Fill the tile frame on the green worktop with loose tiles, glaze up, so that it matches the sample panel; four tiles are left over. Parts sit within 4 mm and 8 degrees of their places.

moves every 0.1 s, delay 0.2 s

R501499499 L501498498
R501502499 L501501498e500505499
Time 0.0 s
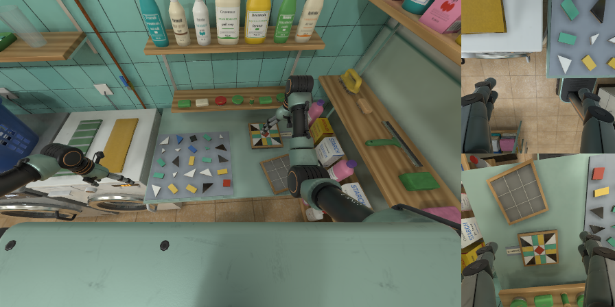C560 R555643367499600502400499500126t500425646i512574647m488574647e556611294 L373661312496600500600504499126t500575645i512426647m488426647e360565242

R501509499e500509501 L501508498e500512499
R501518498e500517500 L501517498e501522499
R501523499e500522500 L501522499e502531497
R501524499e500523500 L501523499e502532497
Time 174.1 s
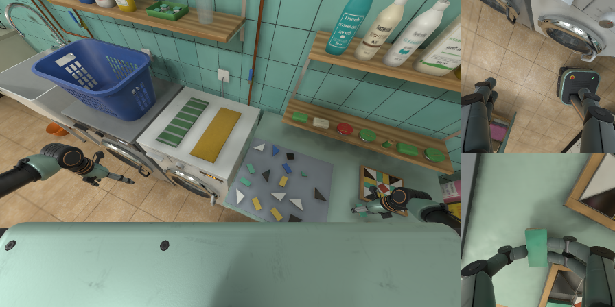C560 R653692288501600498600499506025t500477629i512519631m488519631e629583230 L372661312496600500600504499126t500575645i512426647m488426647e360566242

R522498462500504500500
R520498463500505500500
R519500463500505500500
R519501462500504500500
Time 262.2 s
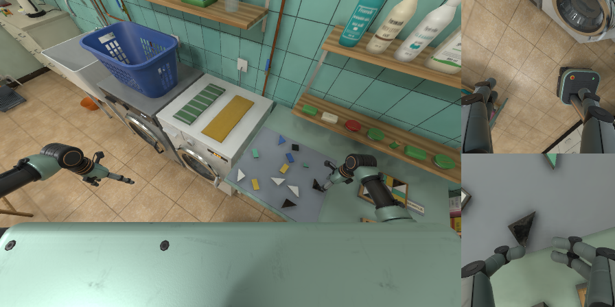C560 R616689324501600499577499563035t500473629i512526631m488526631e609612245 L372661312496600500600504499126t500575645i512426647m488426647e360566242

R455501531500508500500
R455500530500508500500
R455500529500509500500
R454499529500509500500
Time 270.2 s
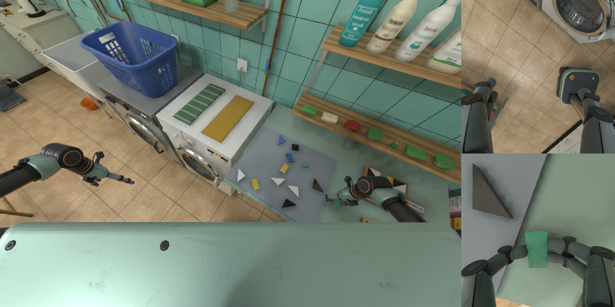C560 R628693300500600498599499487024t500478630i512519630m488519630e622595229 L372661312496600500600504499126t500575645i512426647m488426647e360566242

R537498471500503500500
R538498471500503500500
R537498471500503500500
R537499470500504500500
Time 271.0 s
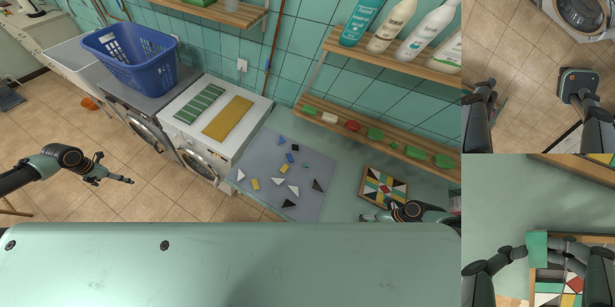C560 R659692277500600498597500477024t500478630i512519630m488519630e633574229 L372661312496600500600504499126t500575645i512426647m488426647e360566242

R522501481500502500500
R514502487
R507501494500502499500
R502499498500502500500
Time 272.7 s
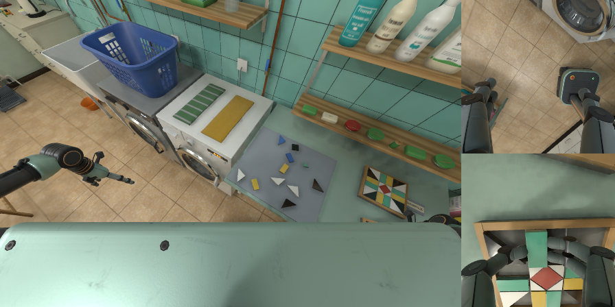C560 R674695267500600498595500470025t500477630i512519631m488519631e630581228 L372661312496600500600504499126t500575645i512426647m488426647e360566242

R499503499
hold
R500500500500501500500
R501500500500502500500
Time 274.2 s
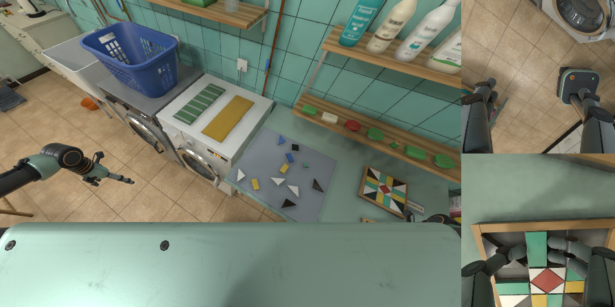C560 R674696267500600498595500469030t500474630i512522631m488522631e629583228 L372661312496600500600504499126t500575645i512426647m488426647e360566242

Rt500498500
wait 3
R499499499
R499497499
R500495499
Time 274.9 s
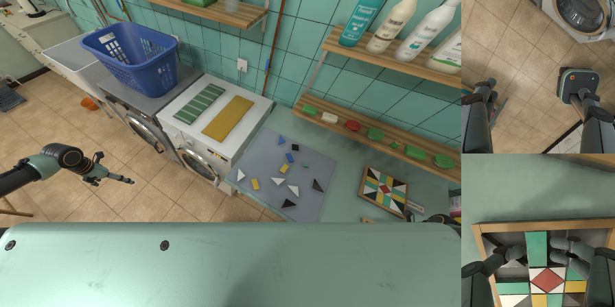C560 R674696267500600498595500469036t500471630i512525631m488524631e629583228 L372661312496600500600504499126t500575645i512426647m488426647e360566242

R501492499t500502500m500501500
R501490499
R500489499
R499491499
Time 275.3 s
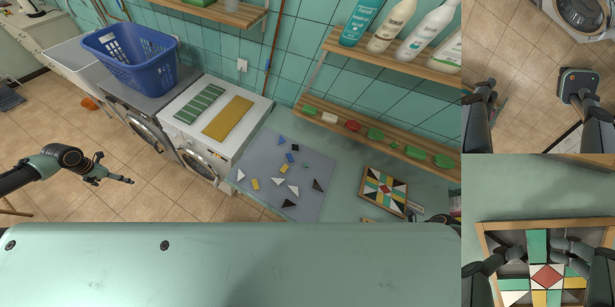C560 R674694267500600498595500469036t500472630i512525631m488525631e630581228 L372661312496600500600504499126t500575645i512426647m488426647e360566242

R499493499t500501500
hold
hold
R500499500
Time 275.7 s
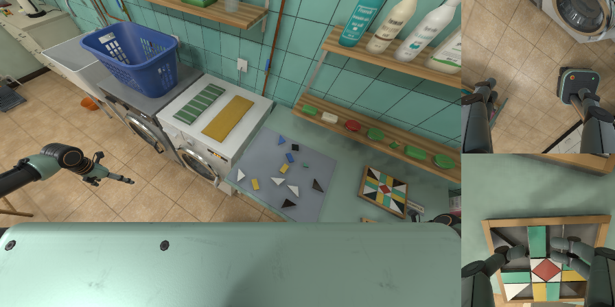C560 R673691266500600498595500469034t500473630i512525631m488525631e632575228 L372661312496600500600504499126t500575645i512426647m488426647e360566242

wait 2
R500499499 B498499495
B491495481
B482491462
B475488449
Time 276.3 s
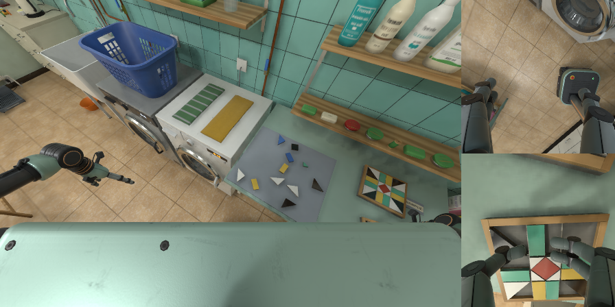C560 R674691266500600498595499469034t500474630i512525631m488525631e633574229 L372661312496600500600504499126t500575645i512426647m488426647e360566241

B473488444
B477489452
B485493468
hold
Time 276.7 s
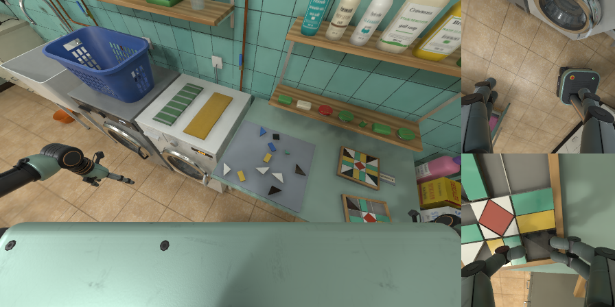C560 R673691266500600498595500469034t500474630i512525631m488525631e631574233 L372660312496600500600504499126t500575645i512426647m488426647e358565241

hold
hold
hold
hold
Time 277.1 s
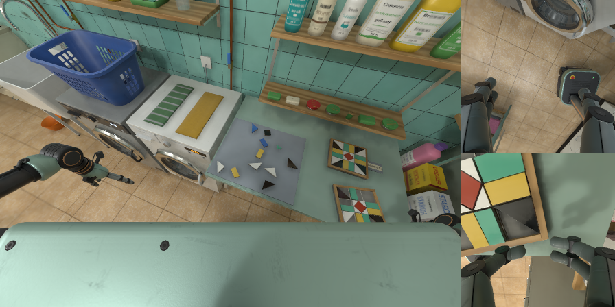C560 R674691267500600498595500469034t500474630i512525631m488525631e633574229 L372661312496600500600504499126t500575645i512426647m488426647e360566242

hold
hold
hold
hold
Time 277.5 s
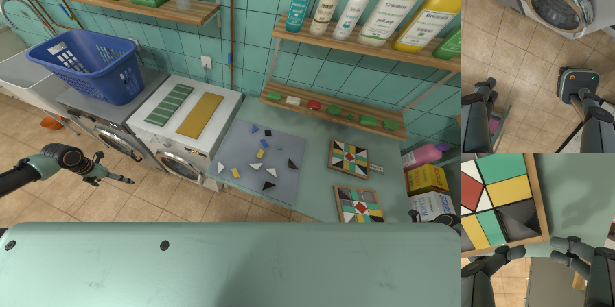C560 R673691267500600498595500469034t500474630i512525631m488525631e632574229 L372661312496600500600504499126t500575645i512426647m488426647e359566243

R496497503500499500500t500498500i500502500m500502500
R491495505500498500500
R481495511500494500500
R470495518500491500500m500501499
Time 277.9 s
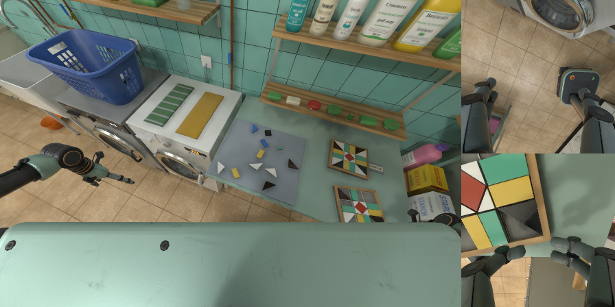C560 R673690267500600498595500470036t500473630i512525631m488526631e633574229 L372661312496600500600504499126t500575645i512426647m488426647e360566242

R461497525500489500500m500500499
R456498528500488500500
R454497529500487500500
R454496529500487501500
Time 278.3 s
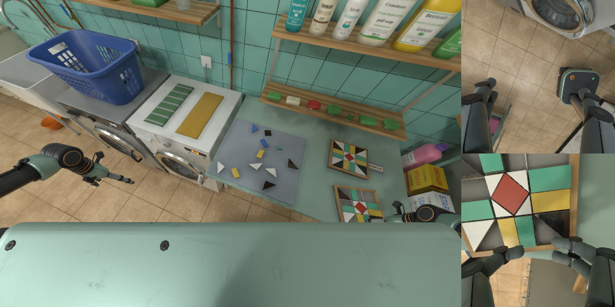C560 R660689275500600498598499482038t500472630i512527631m488527631e635567232 L372661312496600500600504499126t500575645i512426647m488426647e360566242

R455498528500487501500
R457501527501488500500
R457501528501488500500
R457499528500487500500
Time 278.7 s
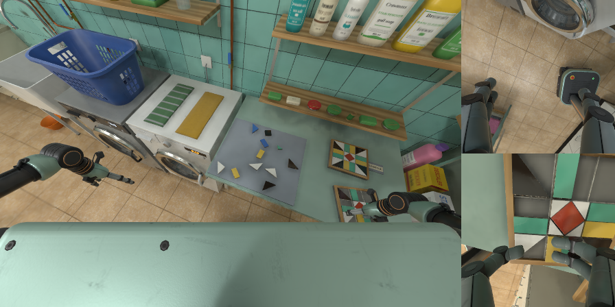C560 R641688287500600497600500500038t500472630i512527631m488527631e634571232 L372661312496600500600504499126t500575645i512426647m488426647e360566242

R456499528500487500500
R453499529500487500500
R454499529500488500500
R454499529500487500500
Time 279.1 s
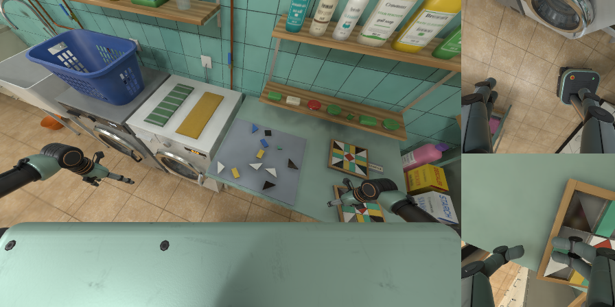C560 R623689299501600498598499518038t500472630i512527631m488527631e626589228 L372661312496600500600504499126t500575645i512426647m488426647e360566242

R453500529501487500500
R454501528501487500500
R455501529500488500500
R456501529500488500500
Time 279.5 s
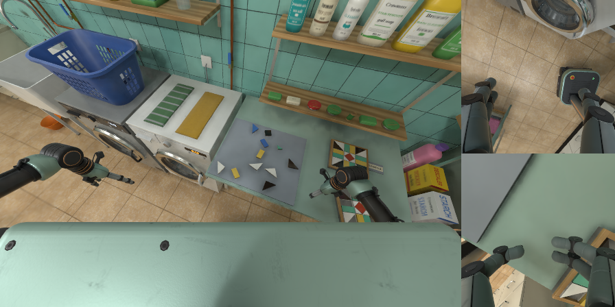C560 R603689311501600499593499536038t500472630i512527631m488527631e610609231 L372661312496600500600504499126t500575645i512426647m488426647e360566242

R456501530500487500500
R456501530500487500500
R456501528500488500500
R455501527500488500500
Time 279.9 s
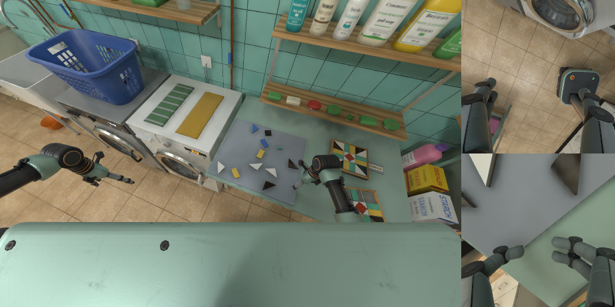C560 R584689323502600499585499552038t500472630i512527631m488527631e589623240 L372661312496600500600504499126t500575645i512426647m488426647e360566242

R455502527500487500500
R457503527500487500500
R461506524501489500500
R467507520501491500500
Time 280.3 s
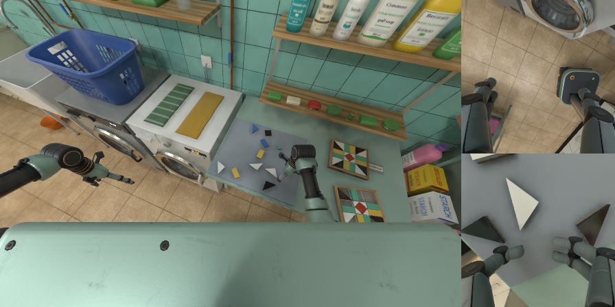C560 R566690334502600498575500566038t500472630i512527631m488527631e569629252 L373661312496600500600504499126t500575645i512426647m488426647e360566242

R481506512500494500500
R492504505
R501502500
hold
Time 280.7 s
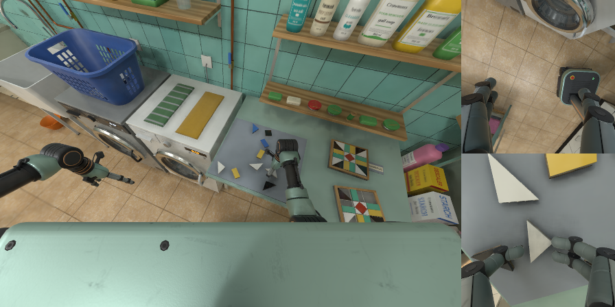C560 R554693342502600499567499574038t500472630i512527631m488527630e557628260 L373661312496600500600504499126t500575645i512426647m488426647e361566242

hold
hold
hold
hold
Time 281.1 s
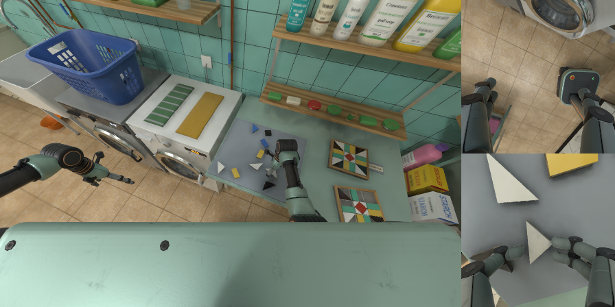C560 R554693342502600499567499574038t500472630i512527631m488527631e556628261 L373661312496600500600504499126t500575645i512426647m488426647e360566242

hold
R502500498
hold
hold
hold
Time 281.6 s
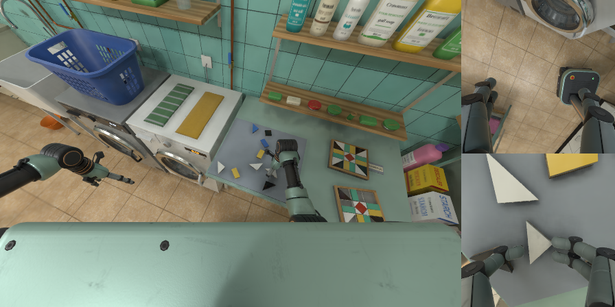C560 R554693342502600499567499574038t500472630i512527631m488527631e557628261 L373661312496600500600504499126t500575645i512426647m488426647e360566242

R501500500
R501502500
R501505500
R501507499500501500500
R501508499
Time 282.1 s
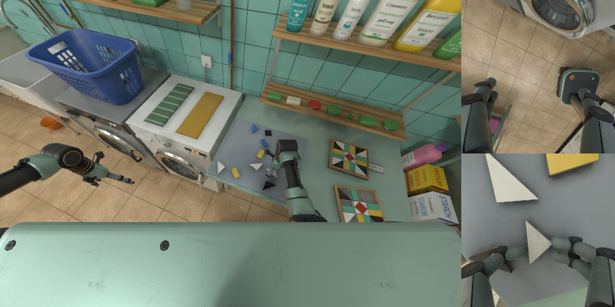C560 R554694342502600499567499574038t500472630i512527631m488527631e557628261 L373661312496600500600504499126t500575645i512426647m488426647e360566242

R501508500
R501506500
R501504499
hold
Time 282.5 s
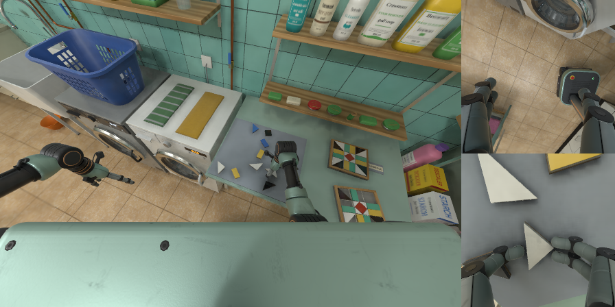C560 R554697342502600499567499574038t500472630i512527631m488527631e557628261 L373661312496600500600504499126t500575645i512426647m488426647e360566242

R501500499
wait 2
R501500499t500506500i500495500m500495500
R501501499
Ri500495500m500495500
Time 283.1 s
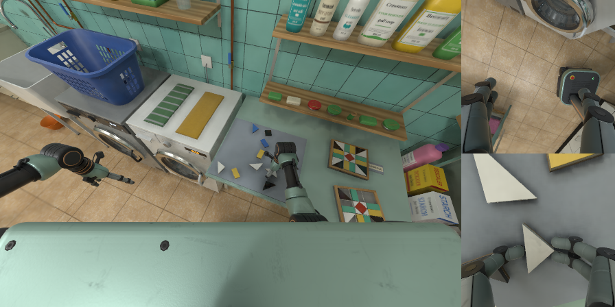C560 R555698342502600499567499574038t500472630i512527631m488527631e557628262 L373661312496600500600504499126t500575645i512426647m488426647e360566242

Rt500503500i500495500m500495500
Rt500498500i500499500m500499500
Rt500500499i500498499m500498499
Rt500501498
Rt500504498i500497499m500497499
hold
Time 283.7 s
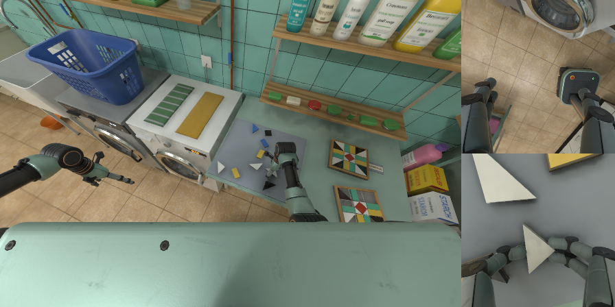C560 R555699342502600499568499574029t500475629i512522630m488522631e557628262 L373661312496600500600504499126t500575645i512426647m488426647e360566242

hold
R501499499
R501497499
R501494499
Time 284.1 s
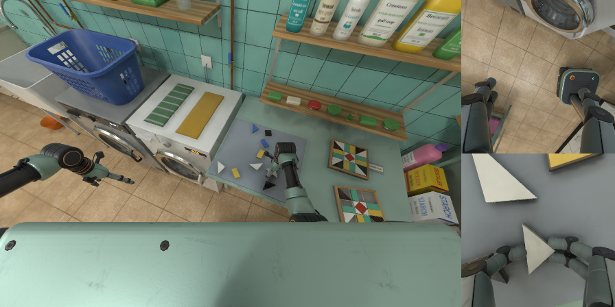C560 R555699342502600499567499574028t500476629i512522630m488522630e557628262 L373661312496600500600504499126t500575645i512426647m488426647e360566242

R501490499
R501489499
R501488499
R504491497500497501500
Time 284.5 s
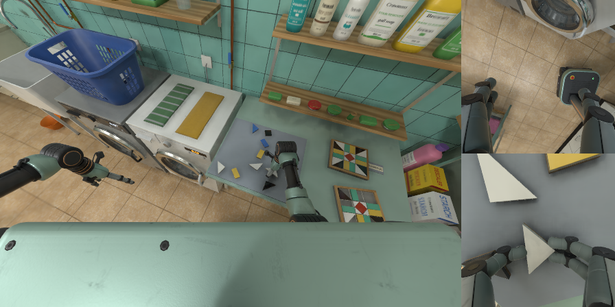C560 R555696342502600499567499574028t500476629i512522631m488522631e557628261 L373661312496600500600504499126t500575645i512426647m488426647e360566242

R509494493500493501500
R519497488500487500500
R527497483500480500500
R535497479500475500500
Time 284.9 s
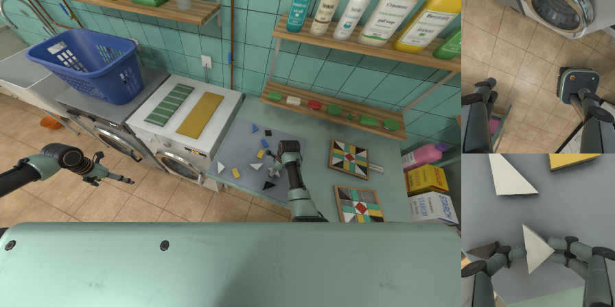C560 R558693339502600499560500580028t500476629i512522631m488522631e560628258 L373661312496600500600504499126t500575645i512426647m488426647e361566242

R538498478500472500500
R539498477500471500500
R539498476500471501500
R539497475500471500500
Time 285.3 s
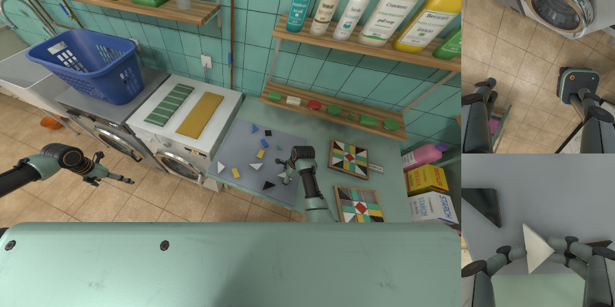C560 R570693331502600500532499595028t500476629i512522631m488522631e569629252 L373661312496600500600504499126t500575645i512426647m488426647e360566242

R538497475500472500500
R538498474500471500500
R538499474500471500500t500502500i500497499m500497499
R539500475500471500500
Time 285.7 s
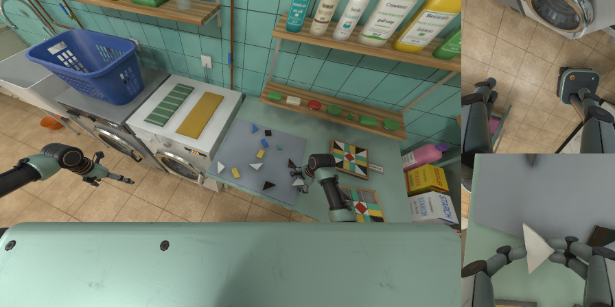C560 R585692321502600501491500600028t500476629i512522631m488522631e586625243 L372661312496600500600504499126t500575645i512426647m488426647e360566242

R539501476500471500500
R539501475500471501500
R538500475500472501500
R539500476500472500500
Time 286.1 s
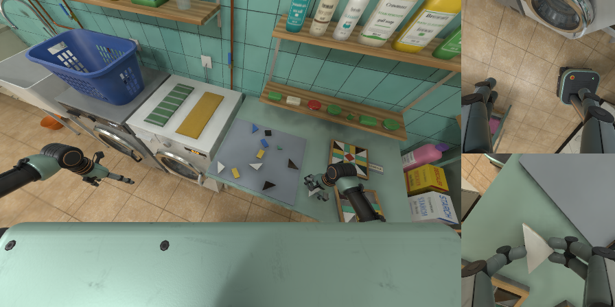C560 R601692310501600502451499587028t500476629i512521630m488521630e602616234 L372661312496600500600504499126t500575645i512426647m488426647e360566242

R539500476500471500500
R538500476500471500500
R538500476500471500500
R539499475500471500500
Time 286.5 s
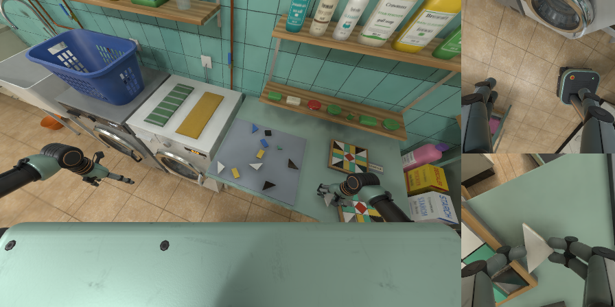C560 R617692300500600502421499561028t500476630i512521630m488521630e616603229 L372661312496600500600504499126t500575645i512426647m488426647e360566242

R538499475500471500500
R538499474500470499500
R536499475500471500500
R537499475500471500500
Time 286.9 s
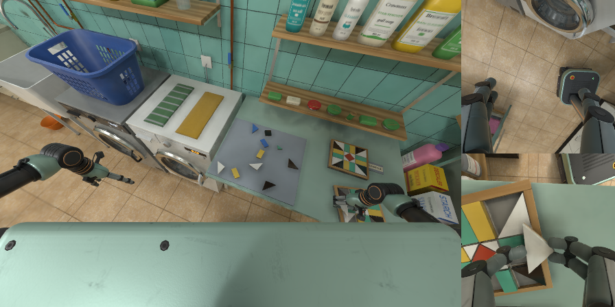C560 R633692290499600502403499525028t500476630i512521630m488521630e626589228 L372661312496600500600504499126t500575645i512426647m488426647e360566242

R537499476500471500500
R536499476500471500500
R537500475500471500500
R536500477500472500500
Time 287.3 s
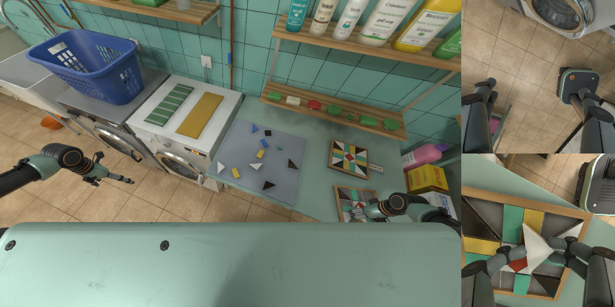C560 R649692280499600501401499484028t500476630i512521630m488521630e631579229 L372661312496600500600504499126t500575645i512426647m488426647e360566242

R532500480500475499500
R523500485500482499500
R514500489500488500500
R506500495500493500500
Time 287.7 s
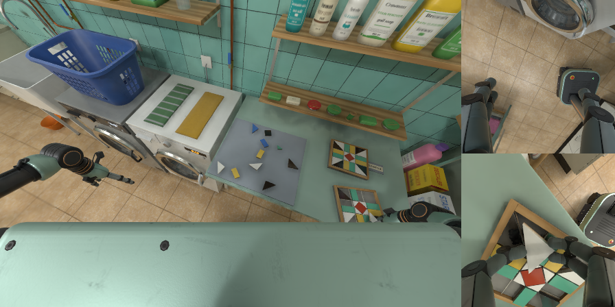C560 R664692272499600501413499450028t500476630i512521630m488521630e632576229 L372661312496600500600504499126t500575645i512426647m488426647e360566242

R502500499500496500500
hold
R500499499
hold
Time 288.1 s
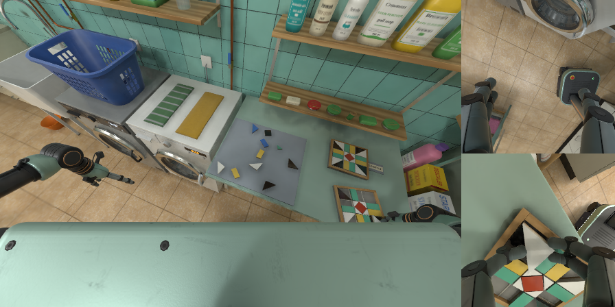C560 R667693270498600501418499442028t500476630i512521630m488521630e632577229 L372661312496600500600504499126t500575645i512426647m488426647e360566242

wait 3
R499499499
hold
R499499500
hold
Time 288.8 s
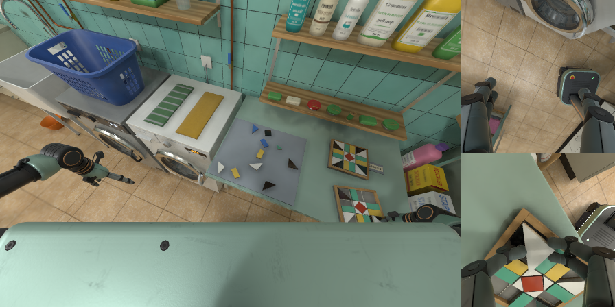C560 R667693270498600501418499442028t500476630i512521630m488521630e632577229 L372661312496600500600504499126t500575645i512426647m488426647e360566242

hold
hold
R500501499
R500504499t500502500i500498500m500498499
R500505499t500501500
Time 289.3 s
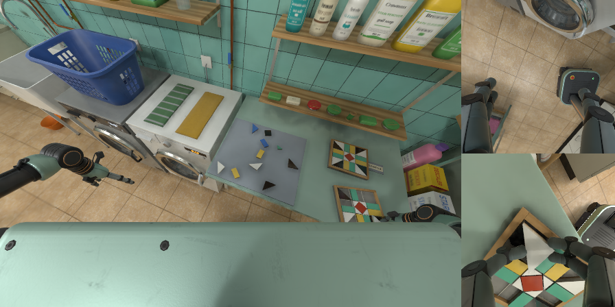C560 R666693270498600501418499442028t500476630i512521630m488521630e632577229 L372661312496600500600504499126t500575645i512426647m488426647e360566242

R500504499500499500500i500499500
R500501500500498500500
R500500500501498500500
hold
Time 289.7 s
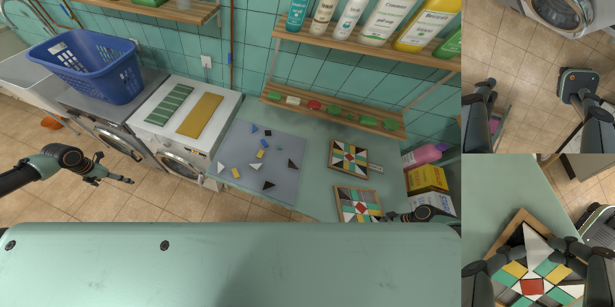C560 R667695270498600501419499442029t500475630i512521631m488521630e630580228 L372661312496600500600504499126t500575645i512426647m488426647e360566242

hold
Rm500499499
Rt500501500m500499500
Rt500499500i500501500m500501500
Rt500497500i500502500m500502500
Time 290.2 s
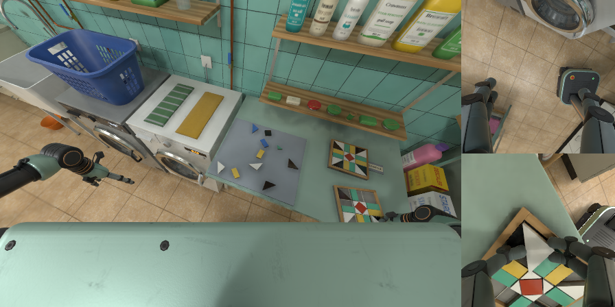C560 R667695270498600501420499440029t500475630i512521631m488521630e630581228 L372661312496600500600504499126t500575645i512426647m488426647e360566242

Rt500496500i500504500m500504500
Rt500495500i500505500m500505500
Rt500496500
Rt500496500
